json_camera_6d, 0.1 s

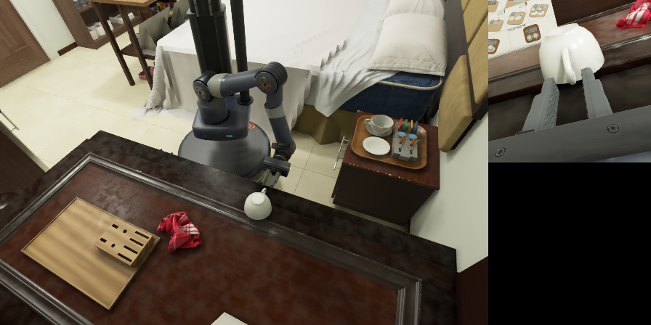R 98 84 1042, -43 69 -58, -90 -28 33, 28. Base. Camera 996, -8 -65 -75
{"arm": {"position": [0.098, 0.084, 1.042], "rotation": [-0.067, -0.661, -0.747, -0.900, -0.283, 0.332], "gripper": 0.028}, "base": [0.000, 0.000, 0.000]}

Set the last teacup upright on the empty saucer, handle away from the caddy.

{"arm": {"position": [0.090, 0.098, 1.035], "rotation": [-0.040, -0.700, -0.713, -0.900, -0.285, 0.330], "gripper": 0.028}, "base": [0.000, 0.000, 0.000]}
